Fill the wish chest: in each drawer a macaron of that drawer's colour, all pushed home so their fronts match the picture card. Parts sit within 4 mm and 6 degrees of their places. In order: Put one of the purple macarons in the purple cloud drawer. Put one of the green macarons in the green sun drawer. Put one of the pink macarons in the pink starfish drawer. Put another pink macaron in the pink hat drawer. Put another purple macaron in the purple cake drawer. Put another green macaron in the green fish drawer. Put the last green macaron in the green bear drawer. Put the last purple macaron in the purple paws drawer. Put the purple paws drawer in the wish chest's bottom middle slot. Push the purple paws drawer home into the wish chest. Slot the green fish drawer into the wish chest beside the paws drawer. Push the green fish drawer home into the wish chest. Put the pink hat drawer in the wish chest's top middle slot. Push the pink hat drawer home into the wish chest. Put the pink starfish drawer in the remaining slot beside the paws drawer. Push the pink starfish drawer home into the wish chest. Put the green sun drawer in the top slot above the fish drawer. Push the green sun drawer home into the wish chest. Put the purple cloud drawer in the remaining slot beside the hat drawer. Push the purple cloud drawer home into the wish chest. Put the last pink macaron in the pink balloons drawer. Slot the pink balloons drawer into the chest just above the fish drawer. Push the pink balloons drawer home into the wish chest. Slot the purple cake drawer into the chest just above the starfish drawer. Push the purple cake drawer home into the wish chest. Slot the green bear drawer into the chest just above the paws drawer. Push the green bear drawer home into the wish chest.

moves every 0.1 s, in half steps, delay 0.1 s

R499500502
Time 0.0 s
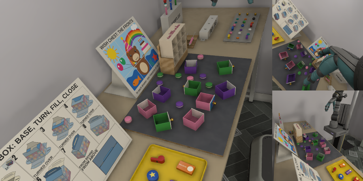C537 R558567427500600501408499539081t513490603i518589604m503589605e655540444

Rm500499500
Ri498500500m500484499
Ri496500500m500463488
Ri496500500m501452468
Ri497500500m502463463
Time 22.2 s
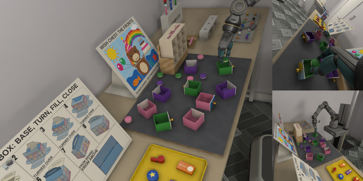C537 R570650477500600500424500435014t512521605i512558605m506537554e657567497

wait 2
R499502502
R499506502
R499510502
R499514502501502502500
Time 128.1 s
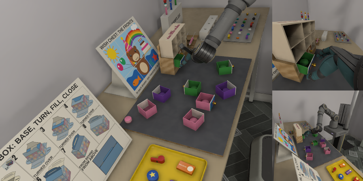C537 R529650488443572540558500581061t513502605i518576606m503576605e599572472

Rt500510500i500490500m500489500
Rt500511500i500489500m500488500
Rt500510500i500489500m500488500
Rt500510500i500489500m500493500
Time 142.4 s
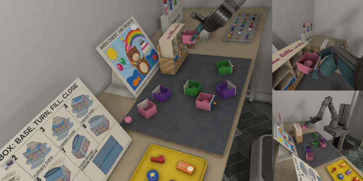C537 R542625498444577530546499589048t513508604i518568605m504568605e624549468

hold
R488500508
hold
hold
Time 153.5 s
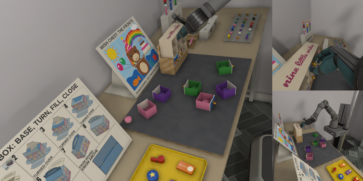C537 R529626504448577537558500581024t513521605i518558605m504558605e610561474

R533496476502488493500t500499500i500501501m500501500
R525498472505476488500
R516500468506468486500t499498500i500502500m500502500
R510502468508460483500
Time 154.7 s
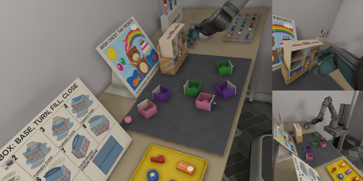C537 R535627489453586519503480598032t513517605i518561605m503562606e623550467

R505506467509456481500m500501500
R505504467511456480500i500501500m500502500e524486489
R505502467511456480500t500498500i500501500
R505504465511456480500i500502500
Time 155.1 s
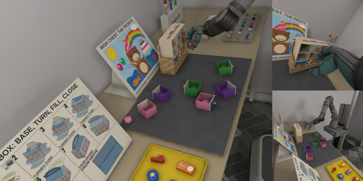C537 R536628484458589514481476595034t512516605i518563605m503563606e625548465

R503504466509456479500m500501500
R503504466509456479500t500498500m500501500
R503504466509456479500i500502500m500502500
R503504466509456481500
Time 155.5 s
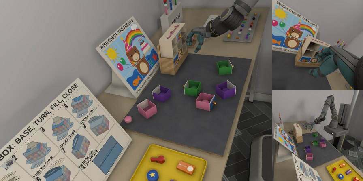C537 R537629478466593510454474585038t512514605i518565605m503565606e629546463

R502504464509456481500t500498500
R502506464509456481500i500501500m500501500
R501504466509456481500t500498500i500502500m500502500
R501506466509456481500
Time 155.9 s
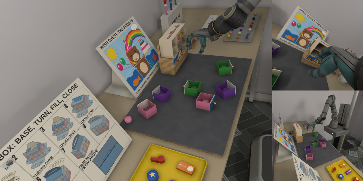C537 R537630472474596508433476571042t512512605i518566605m503566606e631544460

R501504466511456480500t501498500
R504504463512456482500
R506504461512456484500t500498500i500502500m500502500
R508506456513456488500
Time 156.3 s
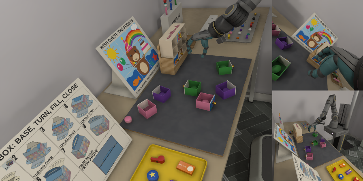C537 R538631468481598508419479554044t513511605i518568605m503568606e632544459

R510506454516456491500t500498500i500502500m500502500
R511508451517456495500
R513510449520456496500t500498500i500502500m500502500
R514510448520456498500e509496489
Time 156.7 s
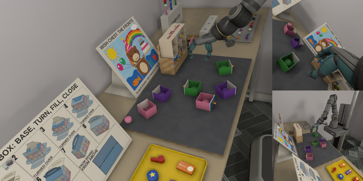C537 R540632461483598513407479532048t513509605i518570605m503570606e634543456

R514510446520456498500t500498500i500502500m500502500
R514508446520456498500
R514508446520456498500t500498500i500502500m500502500
R514510446520456498500
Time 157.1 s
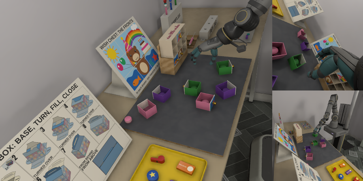C537 R542633452480596519403478507052t513507605i518571605m503572606e635542454

R514510446521456500500t500497500i500502500m500502500
R514512446519454501500
R514512448518454499500i500502500m500502500
R514512448518454499500
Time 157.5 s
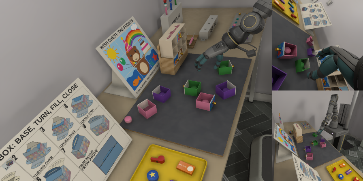C537 R544635444474593524404479481056t513505605i518573605m503573606e636542453

R514510446520456498500t500498500i500502500m500502500
R514510446521456500500
R514510446521456500500t500497500i500502500m500503500
R514512446520456498500
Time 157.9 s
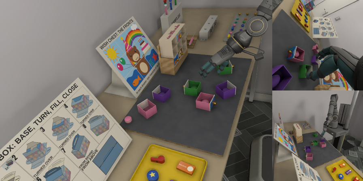C537 R546637435468590528413483454060t512503605i518576605m503576606e635542454

R514512448520454498500i500503500
R514512448520454498500
R516512448518454499500t500498500m500502500e487506514
R516510448519456501500e486506510
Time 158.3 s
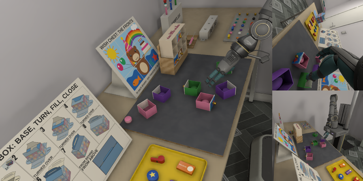C537 R548638428462588529424489436064t512501605i518578605m503577606e634542455

R513512449519458501500i499501500e482506509
R505522457516462499500e465512516
R492538471514468498500e447522525
R481554491e430534539
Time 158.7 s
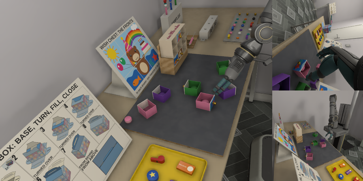C537 R550640420455585529440496420067t512500605i517579605m503579606e632543456

R475564507506488498500
R475558513
R481548514
R488530510
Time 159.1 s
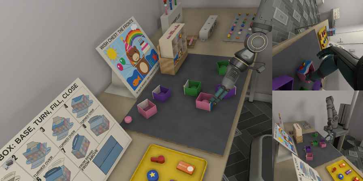C537 R546649420454584528446499416067t512500605i517579605m503579606e621549462

R494516508
hold
hold
hold
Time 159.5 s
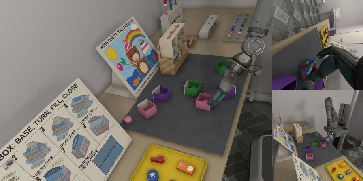C537 R545652421454584529446499416067t512500605i517579605m503579606e617552464

hold
R497508503
R493518506500502500500
R488530510
R487536512501502502500
R487536514501502502500
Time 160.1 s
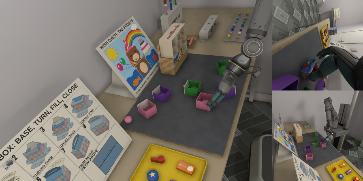C537 R544655422454584529446499416067t512500605i517579605m503579606e613555466

R489532512
R492522508
hold
hold
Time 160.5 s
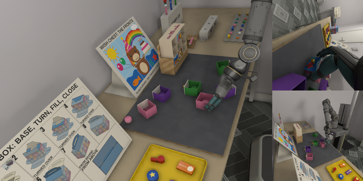C537 R542660423454584529445499416067t512500605i517579605m503579606e610558468

Ri500498500m500498500
Rt500503500i500495500m500495500
hold
Ri500495500m500495500
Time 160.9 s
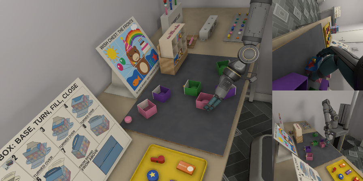C537 R542660423454584529445499416063t513501605i517576605m503576606e610558468

Rt500502500i500495500m500495500
R499498502t500502500i500495500m500495500
Ri500495500m500495500
Rt500502500i500495500m500495500
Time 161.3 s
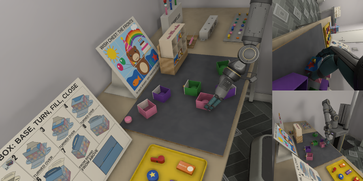C537 R542660423454584529445499416054t513503605i517570605m503571606e610558468

Ri501495500m500494500
Rt500502500i501495500m500494500
Rt500499500i500499500m500499500
Rt500504500i500498500m500500499
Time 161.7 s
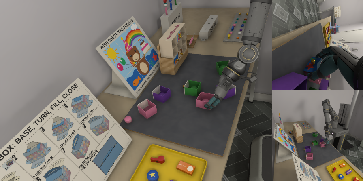C537 R542660424454584529445499416050t513503605i518566605m503566606e610558468

Rt500509500i499496499m500499499
Rt500511500m500498499
Ri500495499m500496499
Ri500494499m500495499
Rt501509500
